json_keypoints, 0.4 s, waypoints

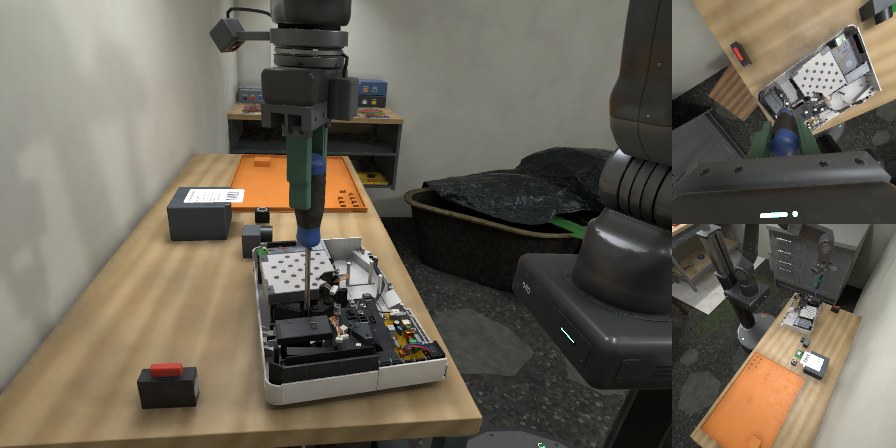R 567 121 237, -1 -1 -100, -34 -94 1, 33. Camera 566 523 379, -7 -91 -41, -100 6 5
{"arm": {"points": [567.7, 122.2, 356.6, 575.6, 146.4, 236.4, 557.7, 96.5, 236.9]}}

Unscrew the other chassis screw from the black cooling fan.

{"arm": {"points": [578.8, 122.7, 356.6, 587.8, 126.1, 236.5, 568.7, 118.7, 236.6]}}
